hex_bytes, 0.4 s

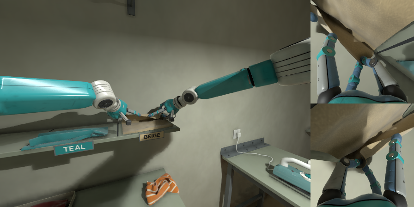R 30 138 583, -60 52 61, -36 -86 37, 0, tips 0 -8 120, 83 0 119, 0 5 118, -76 0 122. L -157 130 509, 5 52 85, -3 85 -52, 0, tips 0 2 124, 75 0 122, 0 -4 127, -75 0 122. Base. Head -15 8. Camera 1333, 0 14 99, 100 0 0

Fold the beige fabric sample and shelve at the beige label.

85B7327888B39876E4FFF80080080080080080080080080080080080088791976D7568EB8A7FFF800800800800800800800800800800800800800800800800800
